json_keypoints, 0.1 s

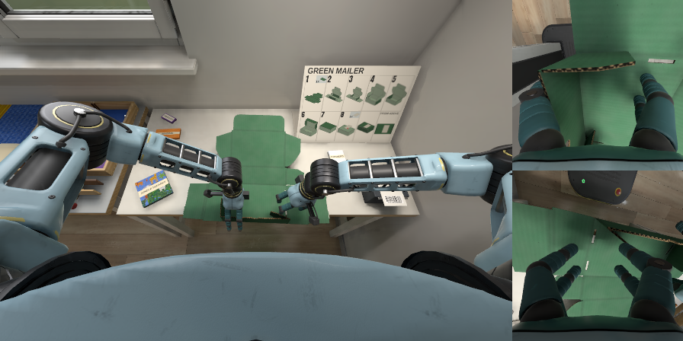R 312 -116 858, 1 20 -98, -22 96 20, 55, tips 18 -34 131, 19 37 132, -19 34 131, -19 -34 131. L 309 70 806, -16 0 -99, 99 -3 -16, 112, tips 18 66 131, 19 -65 131, -19 -64 131, -19 66 131. Base. Head 0 62. Camera 115 -1 1474, 47 0 -88, 0 -100 0
{"right": {"points": [310.7, -140.9, 975.4, 320.4, -152.3, 850.6, 304.1, -80.7, 865.3], "thumb": [18.5, -34.2, 131.2], "index": [18.6, 36.9, 131.7], "middle": [-18.6, 33.9, 131.3], "ring": [-18.6, -33.9, 131.0]}, "left": {"points": [328.1, 70.1, 924.2, 373.6, 68.3, 795.1, 243.7, 72.5, 816.5], "thumb": [18.3, 66.2, 131.0], "index": [18.6, -65.5, 131.1], "middle": [-18.6, -64.0, 131.4], "ring": [-18.6, 65.6, 131.3]}, "base": [0.0, 0.0, 0.000], "head": [-0.001, 1.083]}

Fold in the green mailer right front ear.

{"right": {"points": [333.8, -161.7, 1002.9, 343.2, -166.1, 877.4, 325.6, -94.6, 896.7], "thumb": [18.5, -34.6, 131.2], "index": [18.6, 37.5, 131.3], "ring": [-18.6, -34.4, 131.1]}, "left": {"points": [331.5, 70.9, 917.5, 373.1, 69.2, 787.2, 244.0, 73.7, 812.3], "thumb": [17.6, 65.0, 131.9], "index": [18.6, -63.7, 131.8], "middle": [-18.6, -62.0, 132.1], "ring": [-18.6, 62.6, 132.3]}, "base": [0.0, -0.1, 0.000]}
